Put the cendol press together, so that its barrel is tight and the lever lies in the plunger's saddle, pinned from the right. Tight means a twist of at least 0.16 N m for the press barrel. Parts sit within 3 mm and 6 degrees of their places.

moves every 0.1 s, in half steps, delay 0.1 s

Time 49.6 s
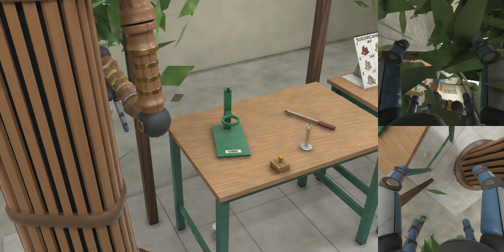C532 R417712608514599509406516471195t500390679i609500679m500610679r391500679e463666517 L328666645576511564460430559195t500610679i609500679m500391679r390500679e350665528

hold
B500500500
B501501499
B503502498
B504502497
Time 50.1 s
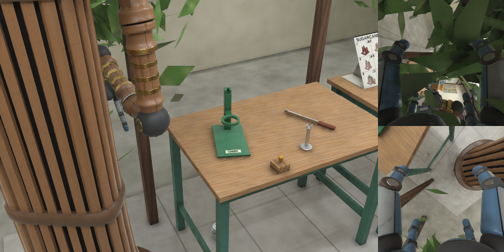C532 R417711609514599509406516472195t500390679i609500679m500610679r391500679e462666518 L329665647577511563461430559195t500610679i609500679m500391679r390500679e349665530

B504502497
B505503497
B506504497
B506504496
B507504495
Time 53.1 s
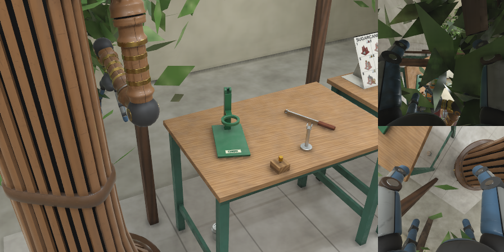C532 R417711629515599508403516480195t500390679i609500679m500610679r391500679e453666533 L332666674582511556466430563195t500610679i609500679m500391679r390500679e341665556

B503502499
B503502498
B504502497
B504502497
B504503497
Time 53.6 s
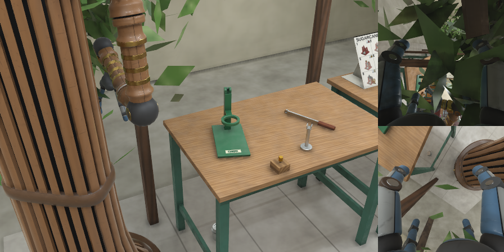C532 R417712630515599508403516481195t500390679i609500679m500610679r391500679e452666535 L332666677583511555467430563195t500610679i609500679m500391679r390500679e340665558

B504503498
B504502498
B503502498
B502502498
B502501498
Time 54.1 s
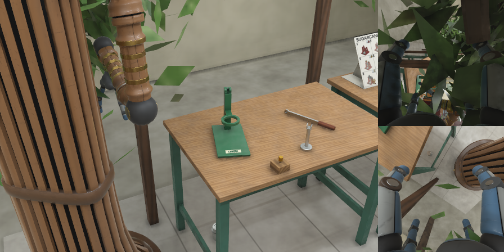C532 R416711632515599508403516482195t500390679i609500679m500610679r391500679e451666536 L333666679583511555467430563195t500609679i609500679m500391679r390500679e340665560

hold
hold
Lt500501500
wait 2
L500498498500500500500t500501499
hold
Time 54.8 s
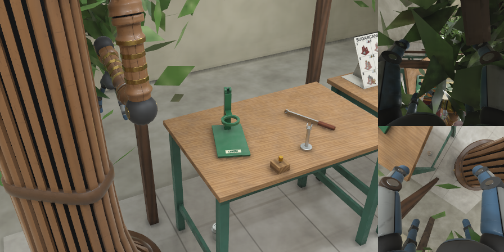C532 R417711632515599508403516482195t500390679i609500679m500610679r391500679e451666537 L333665680583510555468429563195t500609679i609500679m500391679r390500679e340665561

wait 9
Lt500502500
hold
hold
hold
hold
Le493500495
Le485500490
Lt500500499e483500488
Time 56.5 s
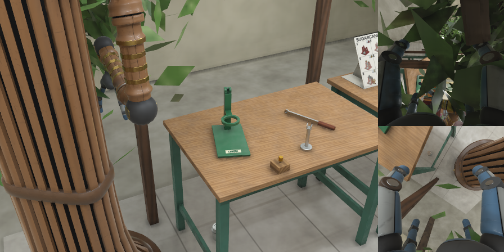C532 R417711632515599508403516482195t500390679i609500679m500610679r391500679e451666537 L333665680583511555468429563195t500610679i609500679m500391679r390500679e339665560

hold
Le485500488
Le480498485
Lt500501500e481498488
Le483498488
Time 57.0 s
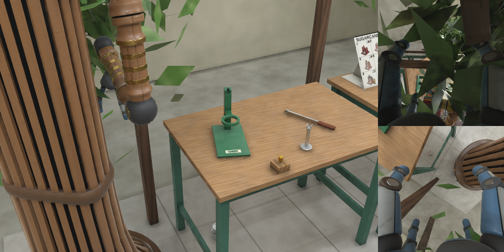C532 R417711632515599508403516482195t500390679i609500679m500610679r391500679e451666537 L333665680583511554468429563195t500610678i609500679m500391679r390500679e334665557

Le483500488
Le483500488
Le483498488
Le483498488
Le483498488
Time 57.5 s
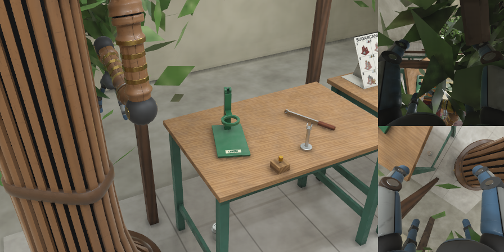C532 R417711632515599508403516482195t500390679i609500679m500610679r391500679e451666537 L333665680583511554468429563195t500610679i609500679m500391679r390500679e330664554

Le481498488
Lt500498500i499500500m500502500r502500500e481496488
L501500494t500492500i493500500m500508500r507500500
L503502488t500488500i489500500m500512500r512500500e488496482
L505506478t500489500i489500500m500512500r511500500
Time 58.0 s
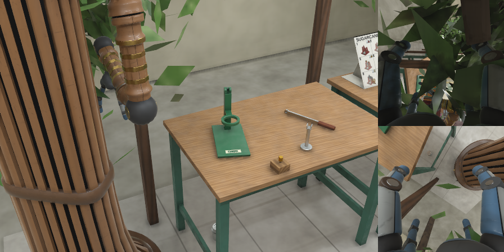C532 R417712633515599508403516482195t500390679i609500679m500610679r391500679e451666537 L333666679583511554468429563189t500605679i605500679m500396679r395500679e325664551

L508510469t500492500i490500500m500511500r511500500
L509512463t500494500i490500500m500511500r511500500e497486459
L511514459t500495500i490500500m500512500r511500500e486482450
L511516457t500494500i490500500m500512500r511500500
L509516457t500493500i489500500m500512500r511500500e488480450
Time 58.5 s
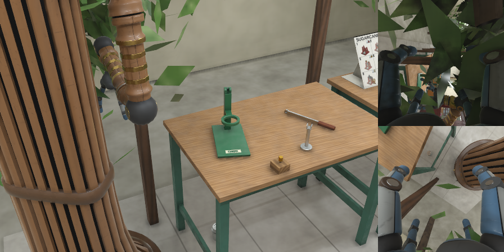C532 R417711632515599508403516482195t500390679i609500679m500610679r391500679e451666537 L335669670583511555468429563158t500592679i588500679m500414679r413500679e323660540

L511516457t500492500i489500500m500512500r511500500e479476447
L512516455t500492500i489500500m500512500r511500500
L509516461t500491500i489500500m500512500r511500500
L508514465t500491500i489500500m500505500r511500500
L507510475t500491500i496500500m500505500r505500500e491488475
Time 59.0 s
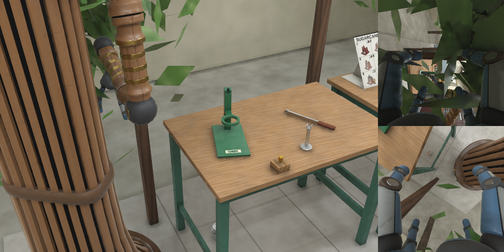C532 R417711632515599508403516482195t500390679i609500679m500610679r391500679e451666537 L338674659583511555468429563128t500579679i572500679m500432679r429500679e321655528

L504506484t500491500i495500500r505500500e482490480
L503502492t500490500i496500500r502500500
Lt500497500i492500499m500507499r508500499
Lt500499500i499500500m500501500r501500500
Lt500499500i498500500m500501500r501500500
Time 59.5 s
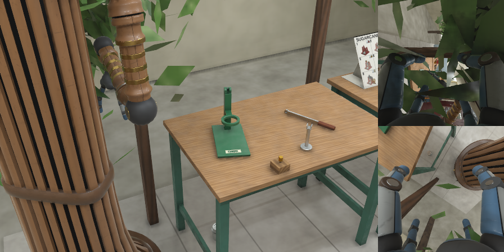C532 R417711632515599508403516482195t500390679i609500679m500610679r391500679e451666537 L338675657583510555468429563111t500567679i564500679m500437679r437500679e319653523

Lt500497500i501500500m500498500r497500500
hold
Li501500500
L504498497m500499500
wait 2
R504498499t500502500i499500500m500499500r501500500
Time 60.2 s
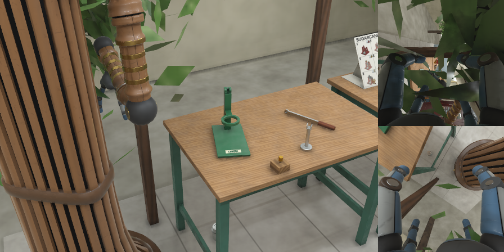C532 R417711632515599508403516482195t500390679i609500679m500610679r391500679e451666537 L339675656583511554468429563110t500565679i565500679m500436679r435500679e319653523

R510498501500500498500t500507500i493500500m500493500r507500500
R518496504503502494500t500512500i488500500m500488500r512500500
R523496507503504492500t500511500i489500500m500489500r511500500
R529494508505504493500t500508500i489500500m500489500r511500500
R531494508505504491500t500505500i489500500m500489500r511500500
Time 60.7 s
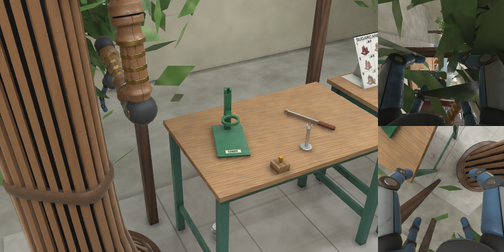C532 R420711634519598509403520484177t500402679i598500679m500598679r402500679e451666537 L339675656583511554468429563110t500565679i565500679m500436679r435500679e319653523

R529494508503504490500t500504500i489500500m500489500r511500500
R525494509503502492500t500506500i489500500m500489500r511500500
R517496506503502494500t500507500i489500500m500489500r511500500
R512498502t500508500i489500500m500489500r511500500
R506498501t500508500i489500500m500489500r511500500
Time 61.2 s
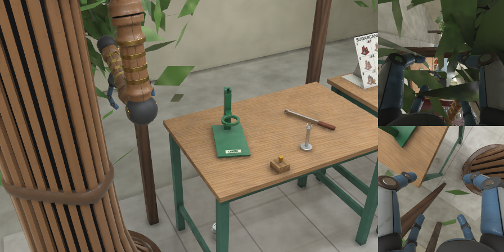C532 R427709636526596511405527488152t500411679i582500679m500582679r418500679e451666537 L339675657583511554468429563110t500565679i565500679m500436679r435500679e319653523

Rt500509500i489500500m500489500r511500500
Rt500509500i489500500m500488500r511500500
Rt500509500i490500500m500490500r510500500
Rt500509500i495500500m500495500r505500500
Rt500510500i496500500m500496500r504500500
